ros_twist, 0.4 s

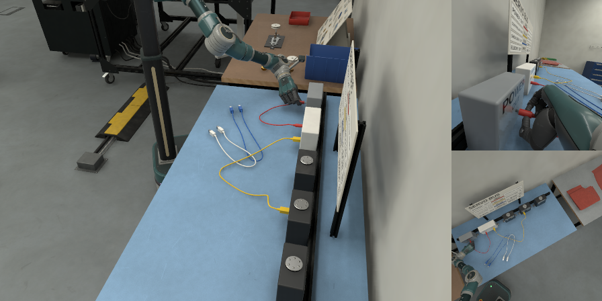R 501 -541 32, 38 -53 -76, -44 -83 35, 1, tips 17 34 106, 18 55 110, 6 45 63, -10 43 57, -22 42 51. Base. Camera -46 -1758 845, 14 77 -63, 98 -20 -3

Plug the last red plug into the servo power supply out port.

twist: {linear: {x: 0.007, y: -0.003, z: 0.001}, angular: {x: 0.00, y: 0.00, z: 0.00}}
gripper: {position: 0.000}
thumb: {thumb_x: -0.002, thumb_y: 0.004, thumb_z: -0.004}
index: {index_x: 0.001, index_y: -0.002, index_z: -0.002}
middle: {middle_x: 0.000, middle_y: 0.000, middle_z: 0.000}
ring: {ring_x: 0.000, ring_y: 0.000, ring_z: 0.000}
little: {little_x: 0.002, little_y: -0.002, little_z: 0.000}
cmd_vel: {linear: {x: 0.000, y: 0.000}, angular: {z: -0.002}}
